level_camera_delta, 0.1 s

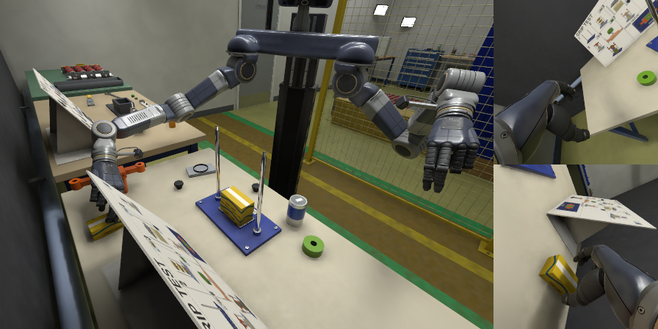R -371 463 481, -20 86 -47, 72 -20 -67, 72, tips 15 3 125, 23 90 125, 6 90 125, -10 40 66, -22 39 60. L 414 265 405, 3 94 -33, 64 23 73, 73, tips 15 -3 125, 24 -90 125, 6 -91 125, -10 -40 66, -22 -39 60. Base. Camera 517, 2 51 86, 100 -5 0

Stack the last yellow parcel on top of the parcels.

R501521500500500500498t500503500i500499500m500499500l500500500 L500500500500500500499t500500500i500500500m500500500r500500500l500500500 B500500500
